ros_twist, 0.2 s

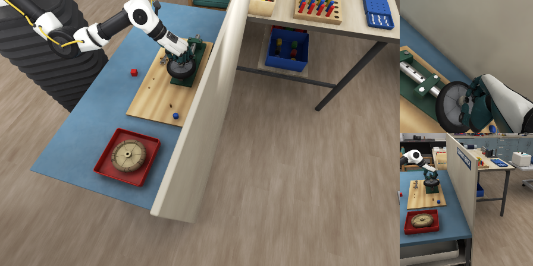R 555 -449 112, -1 -1 -100, 89 -45 0, 8, tips 17 31 107, 19 63 108, 6 43 73, -10 40 64, -22 40 57. Base. Camera 465 -1047 647, 12 44 -89, 96 -29 -2

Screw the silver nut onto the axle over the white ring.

twist: {linear: {x: 0.004, y: 0.001, z: 0.001}, angular: {x: 0.00, y: 0.03, z: 1.90}}
gripper: {position: 0.007}
thumb: {thumb_x: 0.000, thumb_y: 0.000, thumb_z: 0.000}
index: {index_x: 0.000, index_y: 0.000, index_z: 0.000}
middle: {middle_x: 0.001, middle_y: -0.001, middle_z: 0.007}
ring: {ring_x: 0.000, ring_y: 0.000, ring_z: 0.005}
little: {little_x: -0.002, little_y: 0.000, little_z: 0.006}
cmd_vel: {linear: {x: 0.000, y: 0.000}, angular: {z: 0.00}}
